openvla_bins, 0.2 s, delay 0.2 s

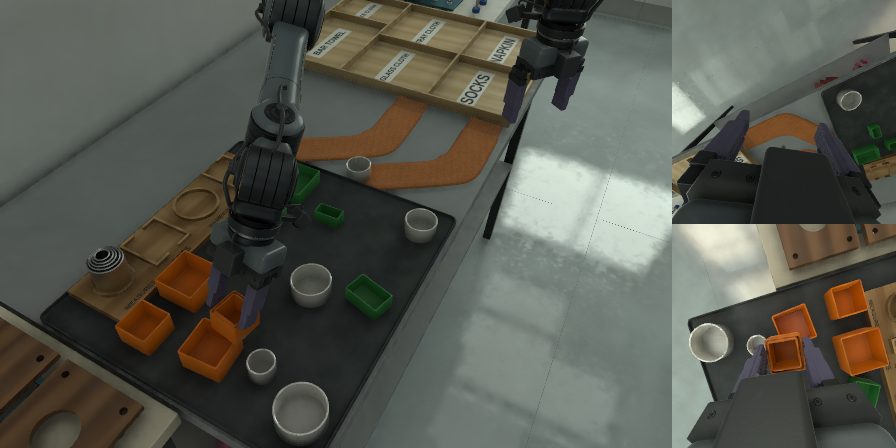R -147 118 768, -29 85 44, -80 -47 37, 51. L 342 -201 927, 0 71 71, -92 27 -28, 94. Base. Camera 744, 0 -71 -71

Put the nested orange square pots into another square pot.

91 125 133 127 118 125 121 128 128 128 128 128 128 255 128 128 128
